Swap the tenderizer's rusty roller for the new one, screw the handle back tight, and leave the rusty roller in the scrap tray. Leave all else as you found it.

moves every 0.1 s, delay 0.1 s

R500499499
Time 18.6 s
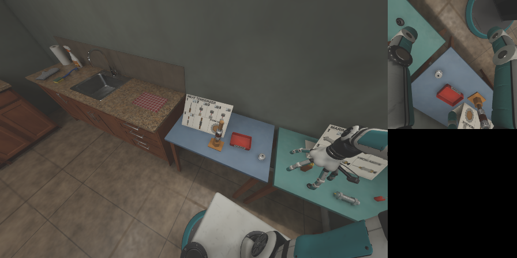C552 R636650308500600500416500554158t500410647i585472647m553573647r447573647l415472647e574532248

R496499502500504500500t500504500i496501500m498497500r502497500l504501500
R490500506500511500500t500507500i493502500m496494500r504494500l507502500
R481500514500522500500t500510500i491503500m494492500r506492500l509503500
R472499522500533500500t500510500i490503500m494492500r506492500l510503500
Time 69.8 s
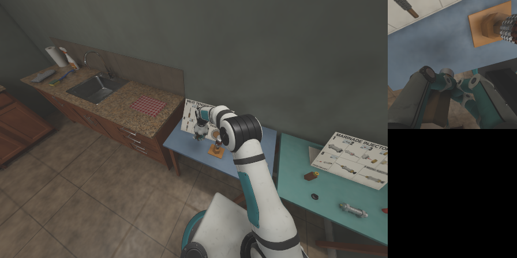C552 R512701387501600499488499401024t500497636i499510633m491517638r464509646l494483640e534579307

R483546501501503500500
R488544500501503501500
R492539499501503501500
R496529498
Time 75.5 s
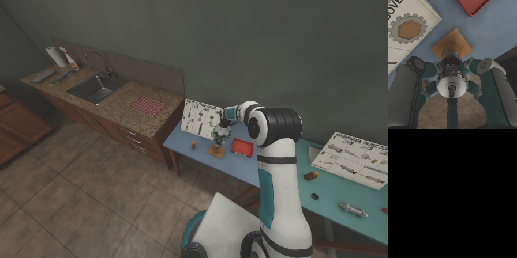C552 R548692380501600499455500411043t500471646i527491646m518524646r482524647l471491646e552565301

R500472499i458514467l544513466
R500466499t500533478l544512466
R500470498t500533479i459513468m473465468l544511466
R500480498
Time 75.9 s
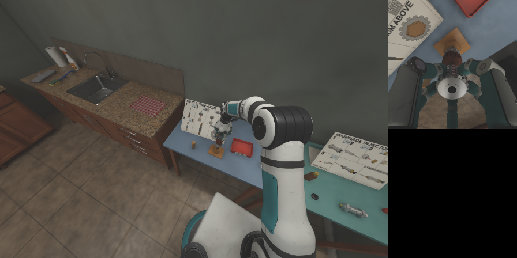C552 R548682380501600500455500411042t500472646i526492645m517523645r482524646l472492646e552560297

R500489499
hold
hold
hold
R505494494
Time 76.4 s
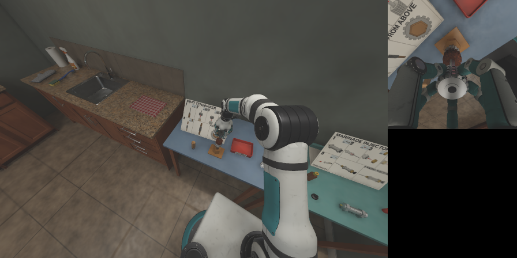C552 R548678380501600500455500411042t500472646i526492645m517523645r482524646l472492646e552558295

R511491488500502500500
R520494479500504500500
R527502472500505500500
R530514470500506500500
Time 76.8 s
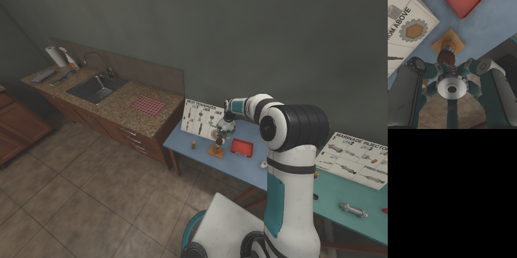C552 R552676375501600499452500412042t500472646i526492645m517523645r482524646l472492646e554554292

R529525471500506500500m472466468l544510466
R526534474500506500500
R524538475500506500500
R522540476500505500500
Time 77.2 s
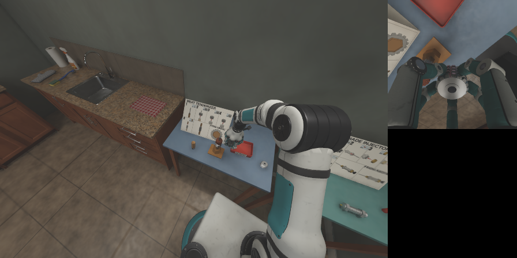C552 R566689362500600500443500418042t500472646i526492645m517524645r482524646l472492646e561554292

R521541477500505500500
R519542478500505499500
R517543480501504499500
R514545484501503500500
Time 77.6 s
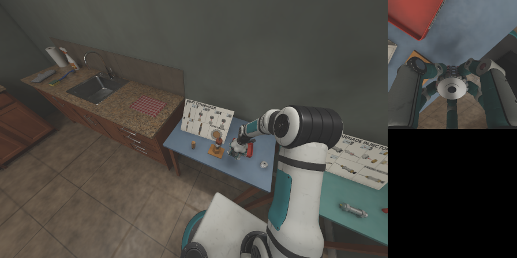C552 R574706354500600499438500422042t500472646i526492645m517524645r482524646l472492646e565560296

R512545486500503500500
R510542489500503500500
R508537493
R504529495
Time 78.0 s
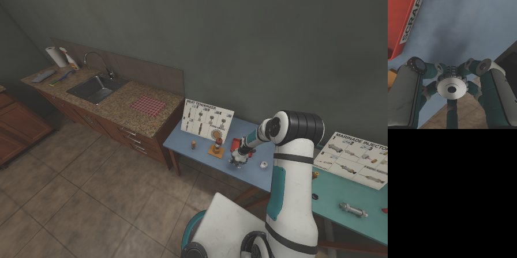C552 R579726348500600499434500425042t500472646i526492645m517524645r482524646l472492646e570572304

R501521497
R500513498
R500508499500501500500
Ri460512469m472467468r529463464l545510465
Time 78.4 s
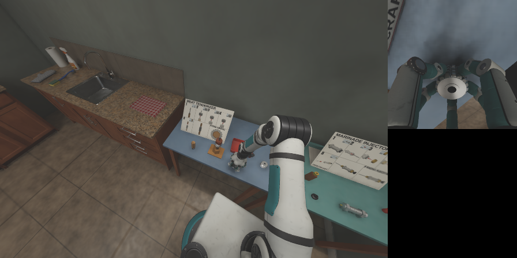C552 R580738347500600499434500425042t500472646i526492645m517524645r482524646l472492646e572581309

hold
R500498499501500500500
hold
hold
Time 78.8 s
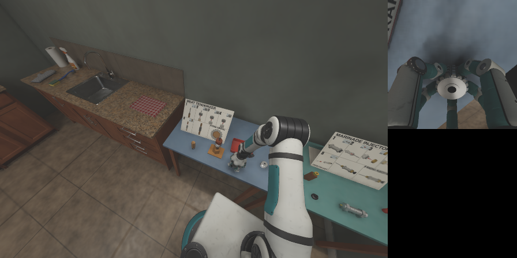C552 R580738348500600500433500425042t500472646i526492645m517524645r482524646l472491646e572581309

R500499499500501500500t500525486i467510479m477473478r524470475l537509476
Rt500509496i488504495m491490495r509488494l514503494
Rt500499500i500500501m500500501r500500501l500500501
Ri501500500m500501500r500501500l499500500
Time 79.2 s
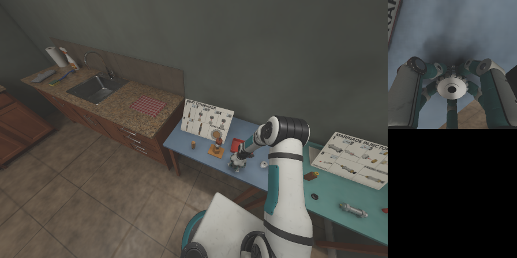C552 R580738348500600500433500426044t500471646i527492646m517524646r481525647l471491646e572581309

hold
R500499498t500500499i500500499m500500499r500500499l500500499
R500491498t500498499i502499499m501502499r499501499l499499499
R500481499t500493500i507498500m504505500r497505500l495497500
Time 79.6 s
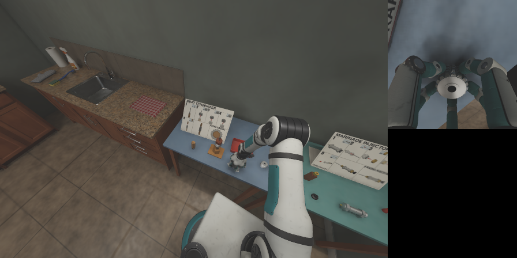C552 R580738348500600500433500426048t500469646i529491646m518526646r480526647l469491647e572581309

R500466500t500488500i512496500m507510500r494509499l490496499
R500453499t500488501i513495501m508510501r494510500l489496500
R498447501t500488500i512495500m508510500r493510500l489496500
R496447503500499500500t500489500i511496500m507509500r494509500l489496500
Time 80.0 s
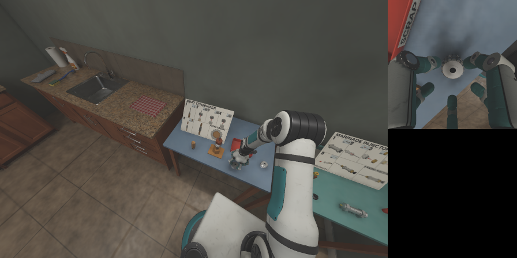C552 R579719348500600500433500426073t500456646i542487646m526536646r474536646l458486646e570566301

R493447506499497500500t500491500i510497500m506508500r494508500l491497500
R490447510499497500500
R486449514500496500500
R483453517500495500500
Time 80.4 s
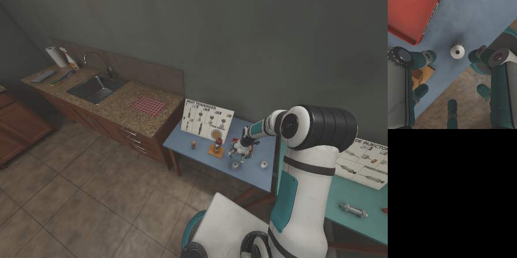C552 R575696353501600500436501423091t500447646i551484646m532544646r469543646l450484646e565553290

R479458521499494500500
R475462525500493500500
R471470529500493501500
R468477533500492501500
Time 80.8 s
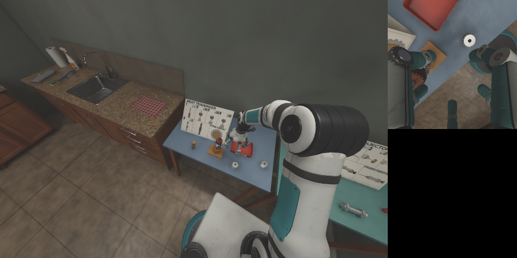C552 R566681363501600500443501418092t500447646i551484646m532544646r468544646l450484646e561549287

R466488533500492500500
R467498531500493500500
R474506525500495501500
R482512517501497501500
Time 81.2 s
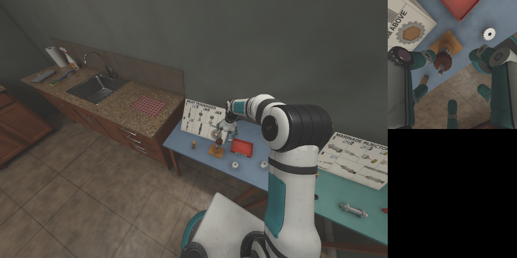C552 R551677377501600499453500412092t500447646i551484646m532544646r468544646l450484646e554555293

R491519507501498500500
R497524501
R500520499
R501513497
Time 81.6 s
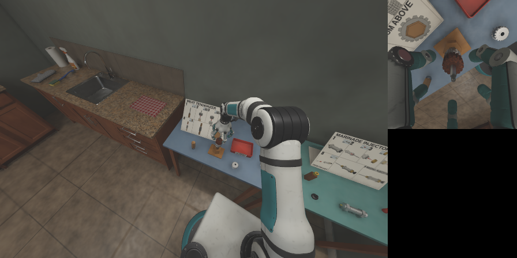C552 R548687381501600500455500411092t500447646i551484646m532544646r468544646l450484646e552562299

R501505497
hold
hold
R501505498t500503500i497501500m498497500r502497500l503501500
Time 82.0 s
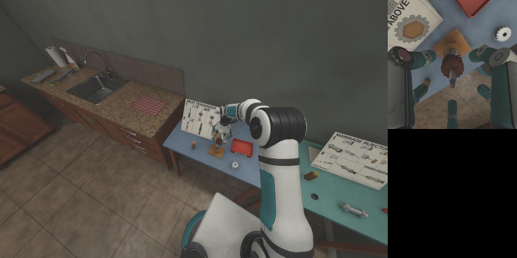C552 R548689380501600500455500411092t500447646i551484646m532544646r468544646l450484646e552563300

R501513498t500507500i494502500m496494500r504494500l506502500
R501522499t500510500i490503500m494492500r506492500l509503500
R501526499t500511500i489503500m493491500r507491500l511504500
R501522497t500511500i489503500m493490500r507490500l511504500
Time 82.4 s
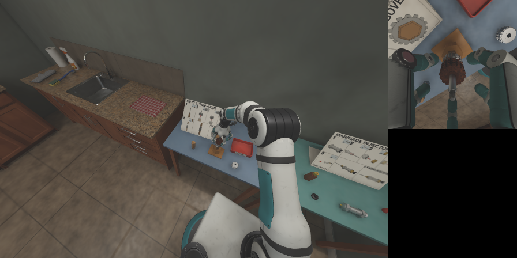C552 R548696380501600500455500411077t500454646i545486646m528538647r472538647l456486646e552566302

R500514498t500511500i489504500m493490500r507490500l511504500
R500506498t500511500i489504500m493490500r507490500l511503500
Rt500511500i489504500m493491500r507491500l511503500
Rt500507500
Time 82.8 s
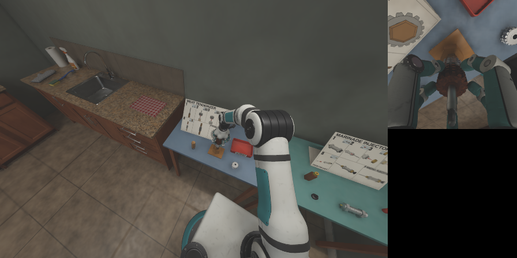C552 R548702380501600500455500411047t500469647i530490647m519526647r481526647l470490647e552570305

Rt500508496i488504494m492489494r508489494l512504494
Rt500521488i473509483m482475482r518474481l529509482
R500497498t500532478i461513468m474465466r526464466l541514467
R500489499i461513470m474466468r526464467l541514468
